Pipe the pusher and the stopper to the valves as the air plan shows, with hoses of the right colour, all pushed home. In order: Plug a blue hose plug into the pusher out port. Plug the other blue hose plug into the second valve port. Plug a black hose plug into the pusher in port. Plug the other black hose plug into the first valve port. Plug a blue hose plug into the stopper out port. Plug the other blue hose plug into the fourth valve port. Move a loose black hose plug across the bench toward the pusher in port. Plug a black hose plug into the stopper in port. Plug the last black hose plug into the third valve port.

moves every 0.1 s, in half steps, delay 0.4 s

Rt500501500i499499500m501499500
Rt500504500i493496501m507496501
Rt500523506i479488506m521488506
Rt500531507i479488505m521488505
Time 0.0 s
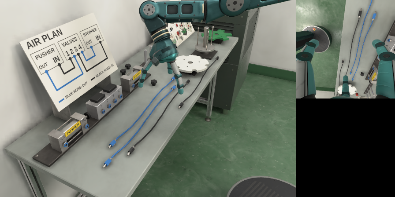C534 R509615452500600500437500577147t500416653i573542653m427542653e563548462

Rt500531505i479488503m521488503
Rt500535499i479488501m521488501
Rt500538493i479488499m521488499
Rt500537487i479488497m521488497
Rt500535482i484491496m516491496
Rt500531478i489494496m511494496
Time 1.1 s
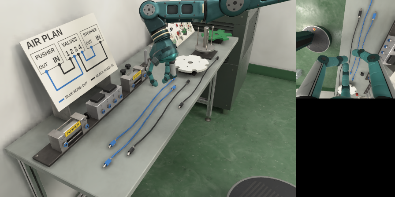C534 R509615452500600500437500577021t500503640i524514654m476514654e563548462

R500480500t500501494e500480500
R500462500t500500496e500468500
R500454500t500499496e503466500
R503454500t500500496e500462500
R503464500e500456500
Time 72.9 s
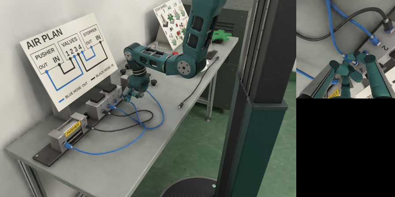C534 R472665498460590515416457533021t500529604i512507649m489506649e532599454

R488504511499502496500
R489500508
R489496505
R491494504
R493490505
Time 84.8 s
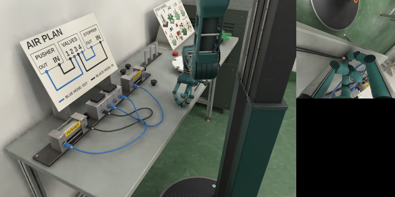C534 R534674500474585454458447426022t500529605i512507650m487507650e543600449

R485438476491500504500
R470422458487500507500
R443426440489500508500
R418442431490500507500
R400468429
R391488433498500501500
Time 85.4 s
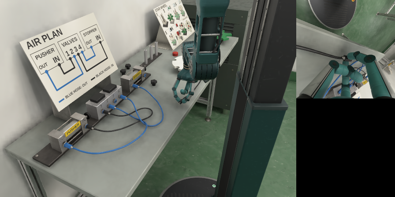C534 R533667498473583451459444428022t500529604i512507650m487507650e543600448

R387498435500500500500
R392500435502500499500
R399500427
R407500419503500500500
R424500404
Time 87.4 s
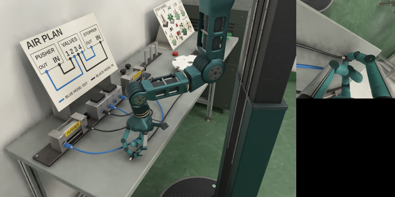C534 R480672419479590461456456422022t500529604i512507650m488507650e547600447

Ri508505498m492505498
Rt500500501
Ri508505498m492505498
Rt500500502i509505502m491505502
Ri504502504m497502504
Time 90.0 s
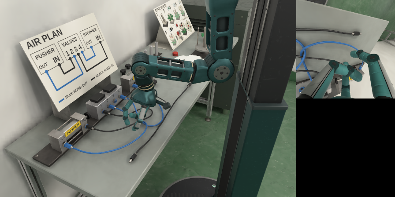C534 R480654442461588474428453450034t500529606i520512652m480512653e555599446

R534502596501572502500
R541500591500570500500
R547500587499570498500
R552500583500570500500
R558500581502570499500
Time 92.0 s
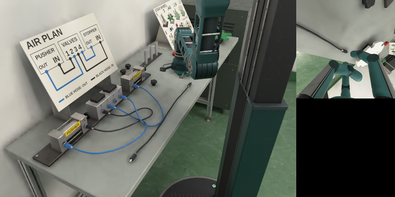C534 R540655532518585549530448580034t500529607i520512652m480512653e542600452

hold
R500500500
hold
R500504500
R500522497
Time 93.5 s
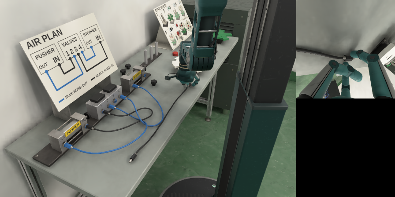C534 R548674540525585547540447575034t500529606i520512652m480512653e543599463

Ri483490491m518490491
Ri482490490m518490490
Ri483490489m518490489
Ri483490489m517490489
Rm517490489
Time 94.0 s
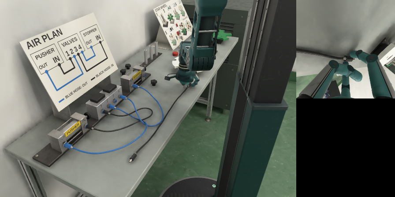C534 R547674540525585547540447575029t500529607i517510653m483510653e542599463

hold
Rt500500499
Rt500500498
hold
hold
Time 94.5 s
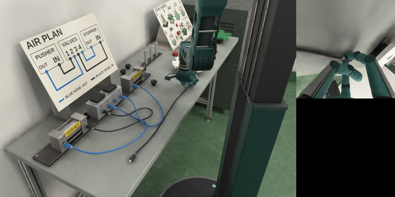C534 R547674540525585547540447575021t500529607i512507650m488507650e542599463

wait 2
R501486502502500499500
R498466501505496497500
R481440504509478496500
R461424504514458495500
R448428503512442496500
R444444504509436499500
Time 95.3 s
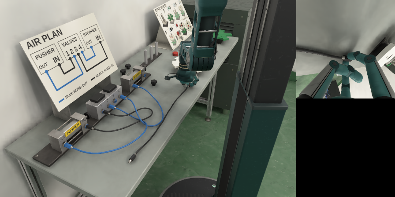C534 R548673540525585547540447575021t500529605i512507650m488507650e542599462

R444464508504432499500
R445484510500432500500
R445494510496432498500
R445498510494432499500
R445500510494430499500
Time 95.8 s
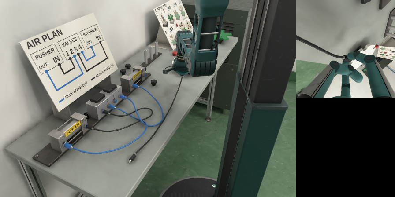C534 R537657541506579561508439579021t500529605i512507650m488507650e542600455

R447500511495430496500
R447498511497432495500
R444500511497432495500
R442508512494434492500
R442518515493442490500
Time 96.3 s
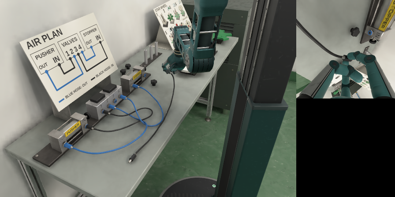C534 R522655544470581551460441570021t500529605i512507650m488507650e541599461

R452534515492462486500
R465544513493484483500
R478538511494496485500
R487526507497500490500
R495512503498500494500
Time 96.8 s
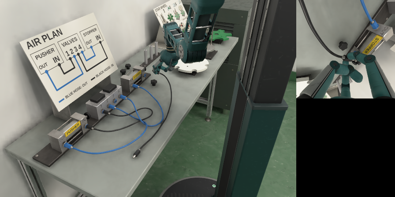C534 R506656546453585523424447537021t500529605i512507650m488507650e536595475

R499504498499500498500
R500498500
hold
hold
hold
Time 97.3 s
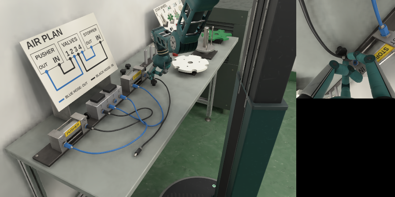C534 R501665548461591515416458533021t500529605i512507650m488507650e530590484

R499500506500510500500
R497498510501518502500
R493498510501518502500
R491498509500512500500
R489498508
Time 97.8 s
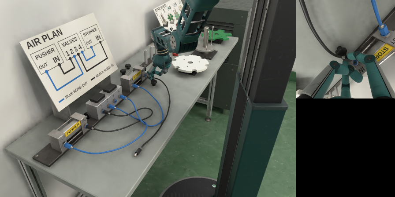C534 R501665548461591516416458534021t500529605i512507650m488507650e530590485

R489500508
R487498509
R489498508
R488498511497500502500
R484498516493500505500
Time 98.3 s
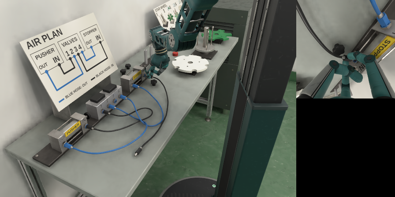C534 R499665551463590520420457543021t500529605i512507650m488507650e528589486

R482496520490500507500
R484496519487500509500
R482494520491500509500
R481494521
R480494520512500496500t500500501
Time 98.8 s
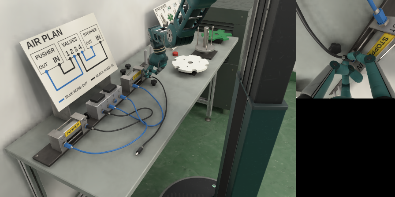C534 R497665552461591516421458545021t500529605i512507650m488507650e526585491

R479494515525500490500t500500502
R479494512532500487500
R481494511531500488500
R485494510513500498500t500500498
R489494513496500508500
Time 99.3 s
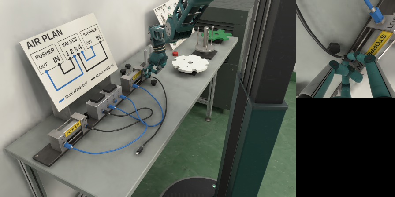C534 R496665553461591514421459545021t500529605i513507650m488507649e525581497

R494496509491500511500
R500498503491500509500
R503500498
R505502497
hold
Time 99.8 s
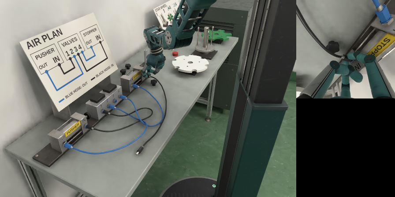C534 R495665553465591523419459542021t500529605i513507650m488507650e525587489

R504500495
hold
Rt500500502
Rt500499500i500500498m500500498
Rt500500499i508505498m492505498
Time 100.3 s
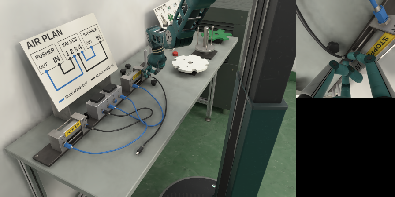C534 R495665553463590521420457542021t500529604i513507650m488507650e526586490

hold
Ri509505499m492505498
Rt500500501i505503502m493504502
Ri501501504m497501504
Rt500500502i499499504m501499504
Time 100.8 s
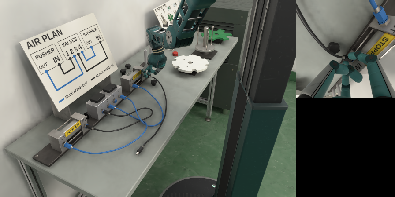C534 R496665553463590520420457543026t500529604i516509648m485509648e526587489

R500500500m502499503
Rm502499501
hold
hold
R504482499502500506500
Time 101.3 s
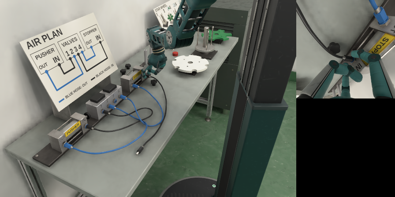C534 R496665553463590520420457543036t500529606i522512652m478513651e526587489

R511464495504500509500
R534452476509498516500
R555450456511496522500
R546462420508482519500
R520478390505462511500
R496494370502450503500
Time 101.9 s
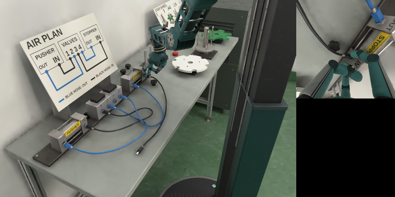C534 R497661552460589522422454542034t500529606i521512652m479512652e528589486

R482500368500446500500
R476502367499444498500
R476502367499444498500
R478502366499446498500
R479502367499446498500
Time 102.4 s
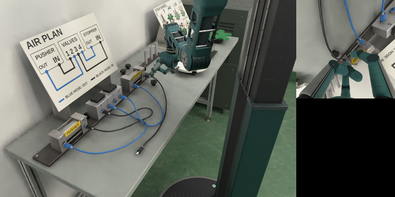C534 R504652530445582516421443521034t500529606i521512652m479512652e539599461

R477502369500446500500
R476502367500444500500
R473502369500446500500
R471502373499446498500
R464502381499448498500
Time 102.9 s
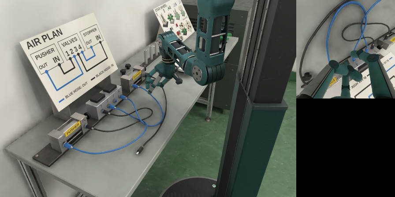C534 R498653494446583488419445480034t500529606i521512652m479512652e546600440

R460502389500452500500
R466504387498454501500
R479510385498458501500
R494524399500468500500
R502538420498480501500
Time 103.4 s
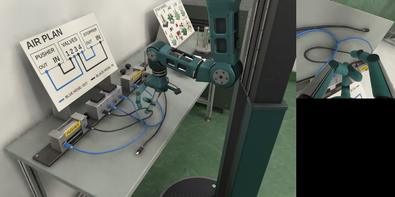C534 R491653460460585465437447444034t500529606i521512652m479512652e559598437

R502540447497490500500
R498534470
R495520486
hold
hold
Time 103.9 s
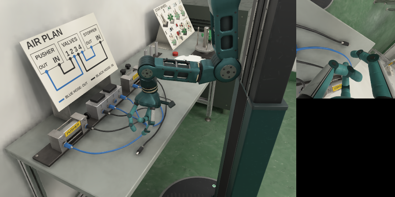C534 R487658433474585455458448426034t500529606i521512652m479512652e561599446

hold
R502520499500502500500
R502542499
R502548499
R500542500
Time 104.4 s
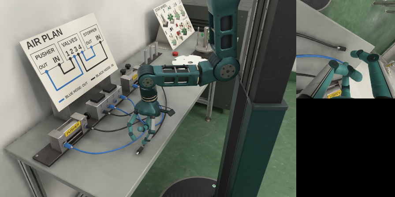C534 R486663429474585454459447426034t500529606i521512652m479512652e560599447

R500530500
R500518500
R500508500501502502500
hold
R502500499500500500500
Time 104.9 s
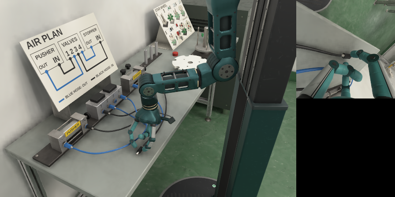C534 R487673428474585454459447426034t500529606i521512652m479512652e558599447

R500500500
hold
Ri491495500m509495500
Ri483490491m517490492
Ri482490490m518490490
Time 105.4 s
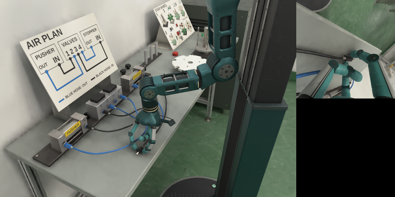C534 R487674428473585454458447426034t500529606i521512652m479512652e558599447

Ri495497501m517490489
Ri483490489m517490489
Rm517490489
Ri482490486
Ri483491488m517490488
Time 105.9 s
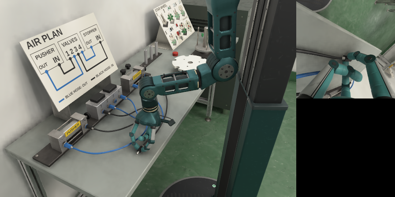C534 R487674428473585454458447426022t500529606i513507649m487507650e558599447

Rt500500498
hold
Rt500500499
hold
hold
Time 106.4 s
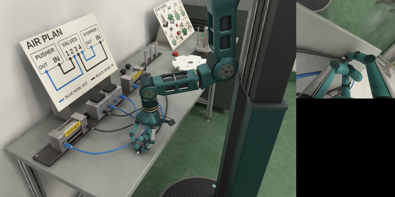C534 R487674428474585454458447426022t500529606i513507650m488507650e558599447

R499484498498500501500
R494462502495504503500
R479436522490518507500
R466422549489534508500
R465426574490550507500
R471444590493562505500
R484468595498568501500
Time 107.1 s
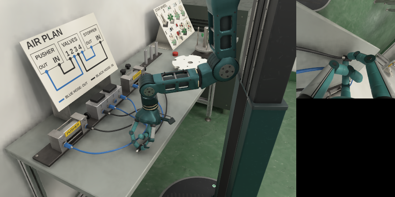C534 R486671428472584453458445427022t500529605i513507650m488507650e559599447

R492488592500570497500
R494498591502570496500
R488500590503572493500
R480498593503572493500
R474500595501570492500
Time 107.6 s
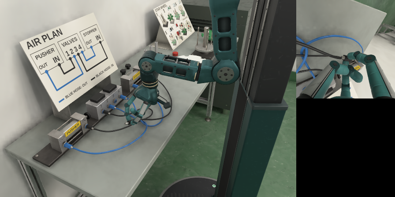C534 R478655448449579466434439457022t500529605i513507650m488507649e560599441

R469508594500568490500
R466518586498562487500
R467532560496540483500
R473544534494518482500
R480540514494504485500
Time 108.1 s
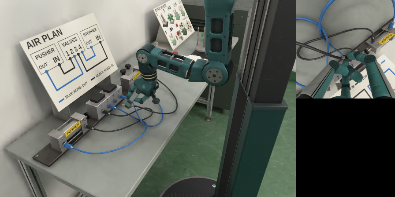C534 R475654473443582504418443506022t500529605i513507650m488507649e551600442

R487526507497500490500
R494512502
R500502500499500498500
R500498500
hold
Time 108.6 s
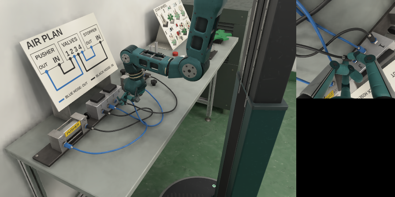C534 R468663488458589516417455533022t500529605i513507650m488507649e534600451

hold
R496502505501508502500
R493502510503518505500
R491502511503518505500
R491500509501512502500
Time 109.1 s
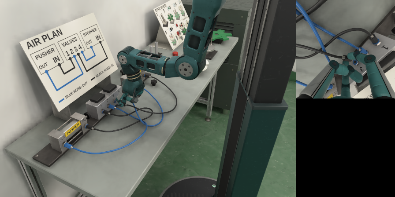C534 R467664488460590516416457534022t500529605i513507650m488507649e532599452

R489500508
R487500507
R487500507
R487498507500500503500
R484498509498500504500
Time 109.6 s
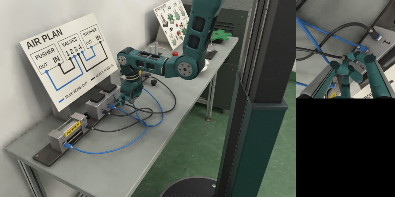C534 R465665490460589522421455542022t500529605i513507650m488507649e531599453

R481496511493500505500
R478496513489500508500
R479496515487500509500
R477494516490500510500
R476494515
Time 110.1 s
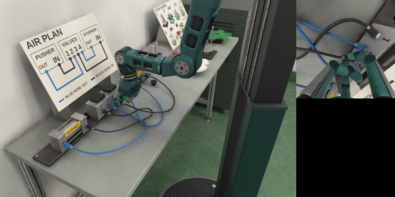C534 R463665492460589521422455543021t500529605i512507650m488507649e529599454

R475494513512500499500
R473496510524498493500
R473496507531498488500t500500501
R475496506529500489500
R480494507512500499500t500500501
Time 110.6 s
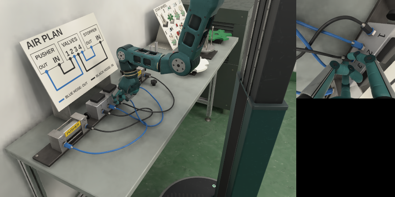C534 R462665492457589512423456547021t500529605i512507649m488507649e527598457

R484494509494500509500t500500501
R490496507488500511500
R497498502491500511500
R500500500
R503502498
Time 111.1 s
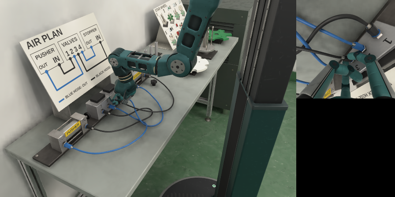C534 R461665493466590528419457539021t500529606i512507649m488507649e525598455

R503502498500498500500
hold
hold
Ri500500497m500500497
Ri508505498m492505498
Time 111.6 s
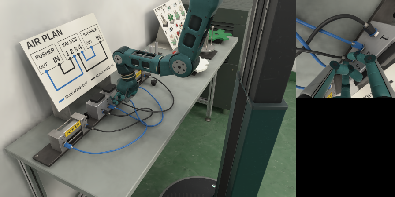C534 R461665493460589522422454542022t500530606i513507649m488507649e527598455

hold
Ri508505498m492505498
Rt500500498i506504502m493504502
Ri502501504m498501504
Ri497499503m502499503
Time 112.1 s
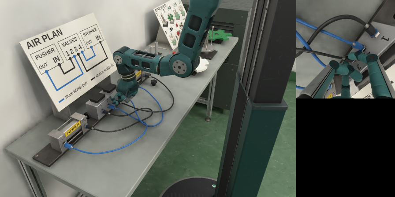C534 R461665493460589522421455542027t500529606i516509647m484509647e527598455

Ri497498503m503498503
Ri498499502m502499502
Rt500500501
Rt500500502m500500501
hold
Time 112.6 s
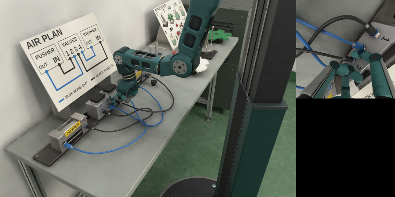C534 R461665492460589522421455542035t500529604i521512650m479512650e527598455

R500496500
R503480498501500504500
R511464492504500509500
R540450476510500517500
R566440462512500523500
R579432456512500523500
R576428458511500522500
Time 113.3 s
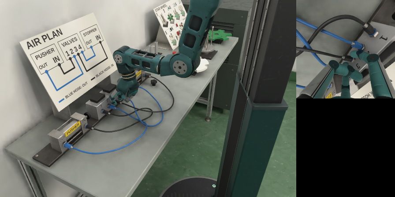C534 R461663492459589522422454542034t500530606i520512652m479512652e528599454

R557442469509500516500
R534460483504500509500
R514480492502500503500
hold
hold
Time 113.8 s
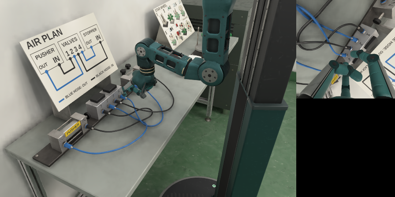C534 R476647484444577530432437537034t500529606i520512652m479512652e553600440

hold
Rt500495513i510506500m489506500
Rt500482529i515509502m484509502
Rt500480530i520512504m480512504
Rt500482517i520512502m480512502
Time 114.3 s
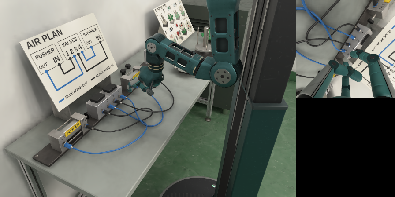C534 R481641481441574532434433535034t500530606i520512652m479512652e559598437

Rt500479514i520512500m479512500
Rt500470517i521512498m479512498
Rt500468516m484509498
Rt500463513i511507499m488507499
Rt500461507i508505499m492505499
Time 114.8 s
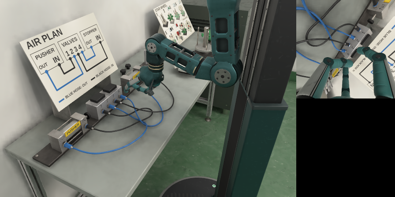C534 R481641481441574532434433535052t500510637i540523656m459524656e559598437

Rt500461502i507504500m493504499
Rt500469497i506504500m493504499
Rt500469493i506504499m494504499
Rt500476493i505503499
Rt500485495i504502499
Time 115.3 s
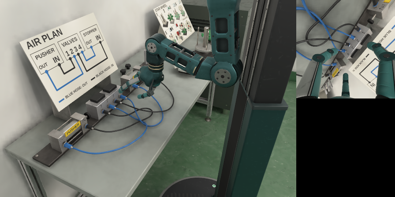C534 R481641481441574532434433535108t500459660i563536654m435537654e559598437

Rt500496498
Rt500501500
Rt500502500
hold
hold
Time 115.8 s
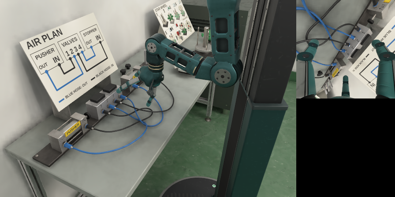C534 R481641481441574532434433535147t500414653i572542653m427542653e559598437

hold
hold
hold
hold
hold
